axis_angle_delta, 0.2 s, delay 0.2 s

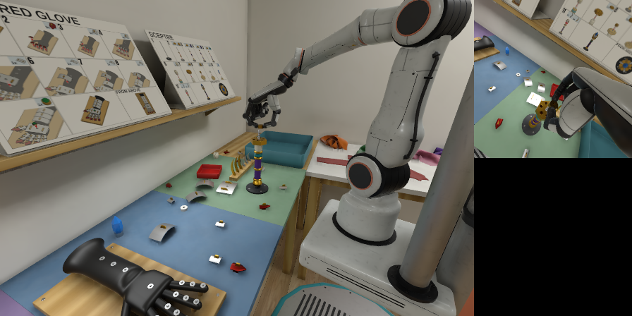R 485 -95 1054, -6 16 -99, 94 35 0, 8, tips 25 45 154, 25 84 157, 9 64 89, -14 61 79, -31 59 72. Base. Camera 39 668 1281, 55 -75 -37, -81 -59 0

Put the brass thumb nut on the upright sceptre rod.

position: 0.1 0.2 -0.1; rotation: -0.19 0.98 -0.09 0.2; gripper: 0.0; thumb: 0.1 0.6 -0.2; index: 0.1 -0.7 -0.3; middle: 0.0 0.0 0.0; ring: 0.0 0.0 0.0; little: 0.1 0.0 0.0
